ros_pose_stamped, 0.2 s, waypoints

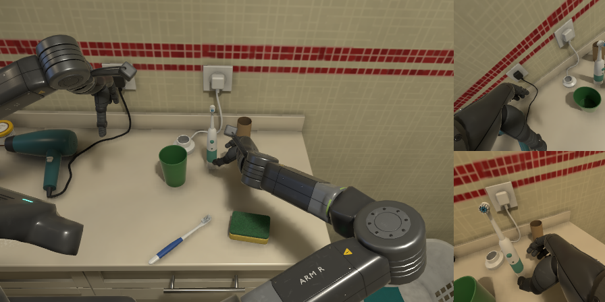R 584 -277 76, 40 61 -68, 84 -55 0, 54, tips 15 14 124, 21 82 126, 4 82 125, -12 82 122, -28 83 109. L 546 -6 240, 0 0 -100, -100 0 0, 96, tips 15 12 123, 21 -106 124, 4 -106 125, -13 -107 122, -28 -104 102. Camera -95 -243 759, 71 -4 -70, -2 -100 4
right_pose: {position: {x: 0.5840, y: -0.2766, z: 0.0760}, orientation: {x: -0.807, y: -0.436, z: -0.349, w: 0.192}}
right_gripper: {position: 0.0538}
right_thumb: {thumb_x: 0.0152, thumb_y: 0.0135, thumb_z: 0.1243}
right_index: {index_x: 0.0209, index_y: 0.0821, index_z: 0.1256}
right_middle: {middle_x: 0.0042, middle_y: 0.0824, middle_z: 0.1254}
right_ring: {ring_x: -0.0123, ring_y: 0.0818, ring_z: 0.1216}
right_little: {little_x: -0.0278, little_y: 0.0829, little_z: 0.1094}
left_pose: {position: {x: 0.5462, y: -0.0065, z: 0.2399}, orientation: {x: -0.707, y: 0.707, z: 0.001, w: 0.000}}
left_gripper: {position: 0.0960}
left_thumb: {thumb_x: 0.0150, thumb_y: 0.0120, thumb_z: 0.1231}
left_index: {index_x: 0.0211, index_y: -0.1056, index_z: 0.1242}
left_middle: {middle_x: 0.0040, middle_y: -0.1062, middle_z: 0.1253}
left_ring: {ring_x: -0.0126, ring_y: -0.1069, ring_z: 0.1215}
left_little: {little_x: -0.0282, little_y: -0.1044, little_z: 0.1022}

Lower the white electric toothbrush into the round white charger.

right_pose: {position: {x: 0.5973, y: -0.2570, z: 0.0755}, orientation: {x: -0.807, y: -0.436, z: -0.349, w: 0.191}}
right_gripper: {position: 0.0525}
right_thumb: {thumb_x: 0.0152, thumb_y: 0.0136, thumb_z: 0.1243}
right_index: {index_x: 0.0209, index_y: 0.0817, index_z: 0.1256}
right_middle: {middle_x: 0.0042, middle_y: 0.0812, middle_z: 0.1254}
right_ring: {ring_x: -0.0123, ring_y: 0.0792, ring_z: 0.1216}
right_little: {little_x: -0.0277, little_y: 0.0809, little_z: 0.1094}
left_pose: {position: {x: 0.5463, y: -0.0062, z: 0.2398}, orientation: {x: -0.707, y: 0.707, z: 0.001, w: 0.000}}
